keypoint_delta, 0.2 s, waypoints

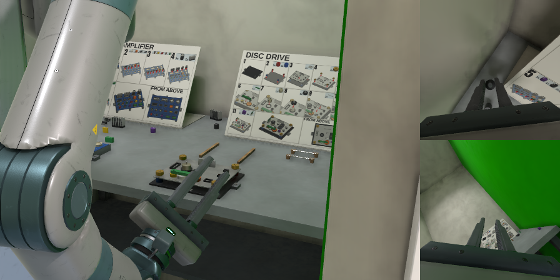R 11 343 852, 54 -46 71, 72 69 -10, 30. L -509 453 1848, -10 94 33, 96 0 29, 28. Base. Camera 512, 0 31 95, 100 -1 0

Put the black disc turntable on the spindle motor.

R500500500500500500500500500 L529467464473500490525501504 B500500500
